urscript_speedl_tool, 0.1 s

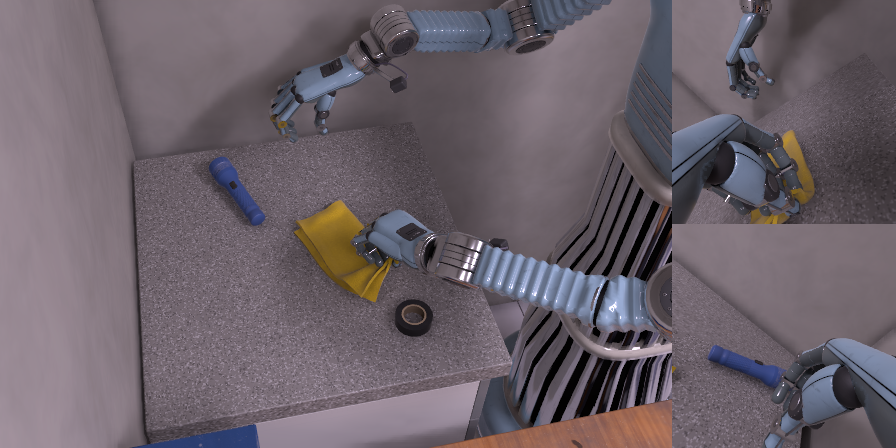R -55 958 1088, 0 100 -1, -98 0 -20, 40, tips 16 61 127, 25 117 128, 7 117 127, -11 118 123, -27 120 107. L 94 1011 831, -4 100 6, 56 7 -83, 1, tips 16 -77 127, 25 -93 127, 7 -95 127, -11 -90 123, -28 -93 107. Camera 1935, 0 75 67, 100 0 0

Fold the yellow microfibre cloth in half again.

speedl(in_tool([0.000, 0.000, 0.000, 0.00, 0.00, 0.00]), a=5) # right
rq_move(161) # right
set_thumb([0.000, 0.000, 0.000]) # right
set_index([0.000, 0.000, 0.000]) # right
set_middle([0.000, 0.000, 0.000]) # right
set_ring([0.000, 0.000, 0.000]) # right
set_little([0.000, 0.000, 0.000]) # right
speedl(in_tool([-0.004, 0.053, 0.045, -0.02, 0.04, 0.07]), a=5) # left
rq_move(255) # left
set_thumb([0.000, 0.000, 0.000]) # left
set_index([0.000, 0.000, 0.000]) # left
set_middle([0.000, 0.000, 0.000]) # left
set_ring([0.000, 0.000, 0.000]) # left
set_little([0.000, 0.000, 0.000]) # left
